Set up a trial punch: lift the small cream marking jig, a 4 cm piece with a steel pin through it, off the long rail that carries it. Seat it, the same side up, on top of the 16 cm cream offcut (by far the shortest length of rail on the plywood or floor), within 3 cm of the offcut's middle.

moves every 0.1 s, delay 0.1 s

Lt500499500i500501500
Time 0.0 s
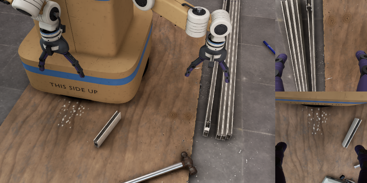C547 R434675432500600500597500477126t500426646i500574647e387593450 L565694443499600500403499524126t500575646i500426647e510628477

Lt500488500i500512500
L500501499i500512500
L500502498499500500500t500490500i500511500
R500500501 L499504496t500493500i500511500
L499505495498500500500t500494500i500511500
L500505493498501501500t500495500i500511500
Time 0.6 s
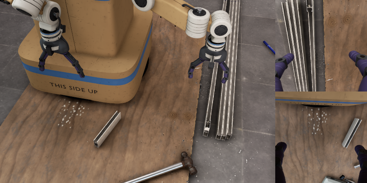C547 R434675432500600500597500477126t500426646i500574647e387593450 L565695441499600499403499524099t500559647i500443647e509628475

L501506491497501501500t500494500i500511500
L501507491497500500500t500493500i500511500
L500508490497500500500t500492500i500511500
L500509488497500501500t500492500i500512500
L501509487497501500500t500492500i500512500
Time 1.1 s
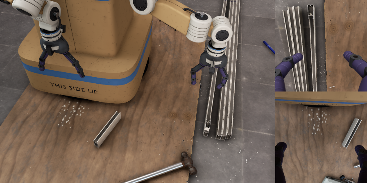C547 R434675432500600500597500477126t500426646i500574647e387593450 L565699437498600495403499524075t500550646i500458647e508627469

L500510487497501500500t500492500i500505500
L501510487496501501500t500492500i500505500
L501509486496500501500t500489500i500504500
L501509486496500500500t500497499i500506499
L500510486496501500500t500488497i500521494
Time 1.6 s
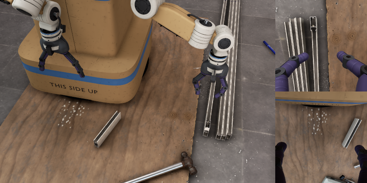C547 R434675432500600500597500477126t500426646i500574647e387593450 L565704429496599488403499526048t500535647i500470647e509626460

L500510486496501501500t500495499i500506498
L500510486496500501500t500486498i500514496
L500509488496500500500t500501502i500489503
L500509488496501500500t500503501
L501508488497501500500
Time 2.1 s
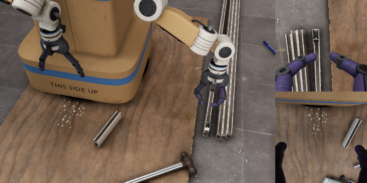C547 R434675432500600500597500477126t500426646i500574647e387593450 L565710421494598481404499527030t500526645i500479645e512624454

L501508489497500500500
L501507491497500501500
L500506491
L501505493498500500500
L500505494498500500500
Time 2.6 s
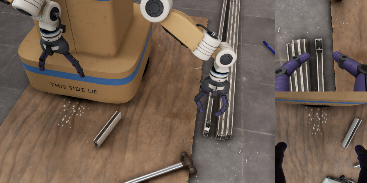C547 R434675432500600500597500477126t500426646i500574647e387593450 L566714415492597477404499528041t500529646i500471647e516622451

L500503496498500500500
L500502498
L500501499
hold
hold
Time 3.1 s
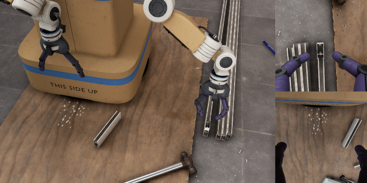C547 R434675432500600500597500477126t500426646i500574647e387593450 L566715414492597475404500527041t500529646i500471647e517622450

Li500501500
Lt500496500i500505500
L500502500
L500505500t500500501i500501500
L499506500t500494499i500509498
L499507500t500499500i500501500
L500508500t500494498i500508498
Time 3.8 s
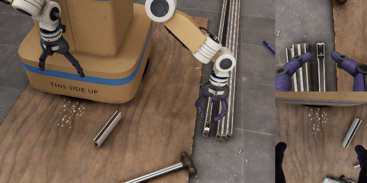C547 R434675432500600500597500477126t500426646i500574647e387593450 L566717414492597475404500528033t500526646i500476646e519622450

L500510501t500501501i500497501
L500510501t500501501
L501510500
L501510500t500501500
L500509500
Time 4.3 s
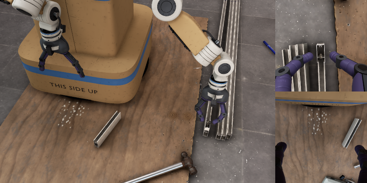C547 R434675432500600500597500477126t500426646i500574647e387593450 L566723413492597475404500527031t500524646i500477647e526621450

L500509501
L500508501
L500506501
L500503501
L500501501
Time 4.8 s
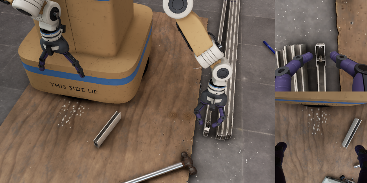C547 R434675432500600500597500477126t500426646i500574647e387593450 L566727414492597475404500528032t500525646i500476647e532619451

hold
hold
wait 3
L499499501
hold
hold
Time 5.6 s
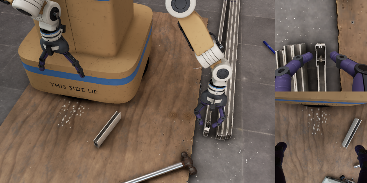C547 R434675432500600500597500477126t500426646i500574647e387593450 L566728414493597475404500527032t500525646i500476647e533619451

hold
Lt500495500i500505500
hold
L500500500t500495500i500505500
Lt500495500i500505500
Lt500495500i500505500
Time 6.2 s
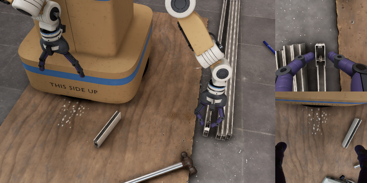C547 R434675432500600500597500477126t500426646i500574647e387593450 L566728414492597475404500527022t500520646i500481647e534619451

Lt500495500i500505500
Lt500495500i500506500
Lt500497499i500506498
Lt500492496i500513494
Lt500488494i500519491
Lt500487494i500519491
Lt500486494
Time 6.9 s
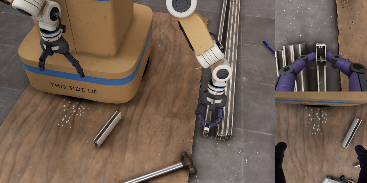C547 R434675432500600500597500477126t500426646i500574647e387593450 L566728414492597475404500527012t500515646i500486646e534619451

hold
L500499501t500487495
hold
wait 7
L500499500
Le503501506
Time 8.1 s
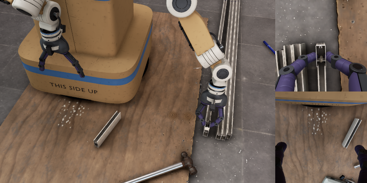C547 R434675432500600500597500477126t500426646i500574647e387593450 L566728414492597475404500527012t500514646i500486646e534619451

Le504503510
Le506502511
Le510499509
Le513497506
Le516494502
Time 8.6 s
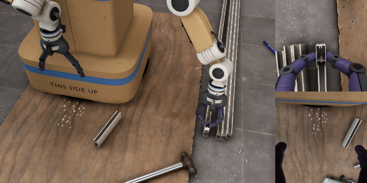C547 R434675432500600500597500477126t500426646i500574647e387593450 L566728414493597476404500528012t500514646i500486646e538619456

L499499500e518490497
L500498501e518488493
L501496501e510494498
L501495501e501501506
L501493501e497506514
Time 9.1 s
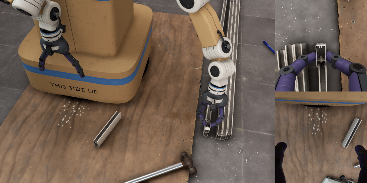C547 R434675432500600500597500477126t500426646i500574647e387593450 L567727414493597475404500527012t500514646i500486646e544616456

L498490500e496508519
L497488500
L497487500
L499486500
L498486500
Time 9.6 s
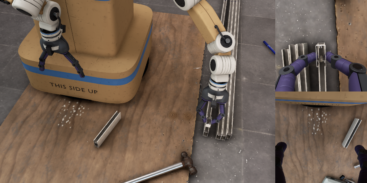C547 R434675432500600500597500477126t500426646i500574647e387593450 L566721414493597475404500527012t500514646i500486646e541620467

L497487501
L495489501
L491489501500501500500
L485490501500502500500
L481490501499502500500
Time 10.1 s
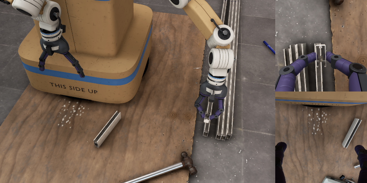C547 R434675432500600500597500477126t500426646i500574647e387593450 L563716414493597475404500528012t500514646i500486646e538622472

L477491500499502500500
L471492499500502501500
L466493499500503501500
L464495499500503500500
L461496499500503500500
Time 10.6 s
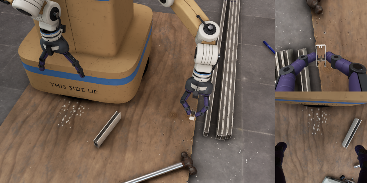C547 R434675432500600500597500477126t500426646i500574647e387593450 L546711414491597476406500533012t500514646i500486646e527626481

L457497500500503500500
L454498500500503500500
L452499500500504500500
L451499499499504500500e486500510
L453500500499503500500
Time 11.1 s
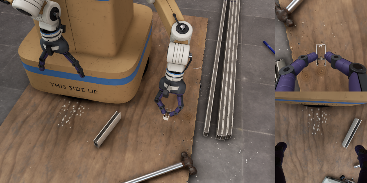C547 R434675432500600500597500477126t500426646i500574647e387592450 L521710414490597476408500539012t500514646i500486646e516627488

L454501501499503501500
L454502501500504501500
L455502500500504500500
L459502500500503500500
L462503501499503500500
